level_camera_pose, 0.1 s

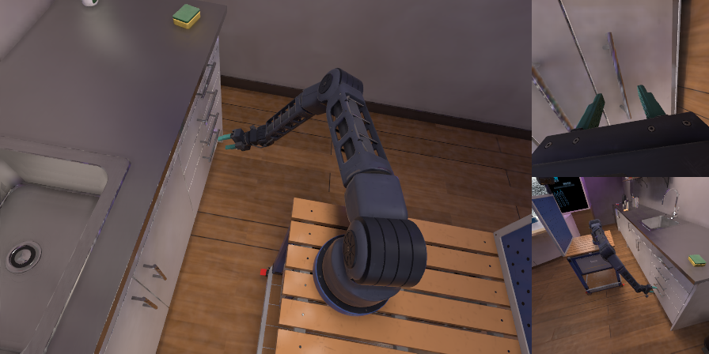R -90 1235 913, -85 50 13, 50 86 -8, 59. Camera 1469, 8 86 51, 100 -9 0
R478809478415550513550586492059

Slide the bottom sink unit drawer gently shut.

R486804477415550513550586492088
